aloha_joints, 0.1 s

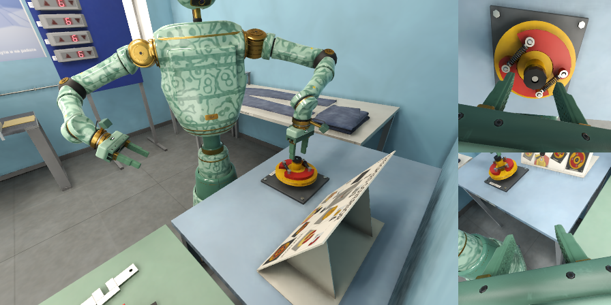R joints 11 73 -28 106 -72 59 -94, 387 -282 231, 21 79 -57, 96 -26 -1, 60. L joints 67 60 -91 108 95 -85 -81, 389 306 141, -1 0 -100, 40 -92 0, 60. Torso joints 449. Base. Camera 1058 -94 590, -85 15 -50, 21 97 -7
[1.165, 1.051, -1.593, 1.877, 1.659, -1.487, -1.419, 0.54, 0.191, 1.267, -0.496, 1.844, -1.264, 1.033, -1.637, 0.55, 0.449, 0.000, 0.000, 0.000]

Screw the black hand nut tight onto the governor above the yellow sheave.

[1.230, 1.073, -1.574, 1.907, 1.747, -1.566, -1.400, 0.62, 0.192, 1.267, -0.496, 1.844, -1.265, 1.033, -1.636, 0.55, 0.449, 0.000, 0.000, 0.000]
